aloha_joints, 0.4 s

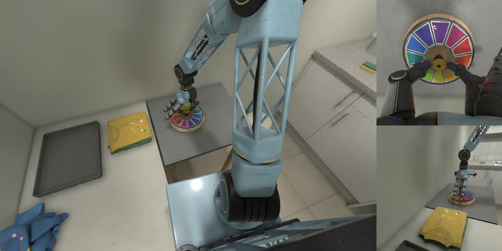R joints 13 31 23 120 -21 33 -71, 612 53 87, 0 0 -100, -10 100 0, 37, tips 0 -32 176, 30 123 158, 0 29 178, -30 117 163. Torso joints 505. Camera 9 187 825, 55 -13 -83, -23 -97 0
[0.234, 0.548, 0.395, 2.093, -0.373, 0.569, -1.244, 0.24, 0.000, -0.032, 0.176, 0.030, 0.123, 0.158, 0.000, 0.029, 0.178, -0.030, 0.117, 0.163, 0.505]

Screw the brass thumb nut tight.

[0.232, 0.551, 0.392, 2.094, -0.376, 0.565, -1.241, 0.24, 0.000, -0.031, 0.176, 0.030, 0.124, 0.158, 0.000, 0.029, 0.178, -0.030, 0.124, 0.157, 0.505]
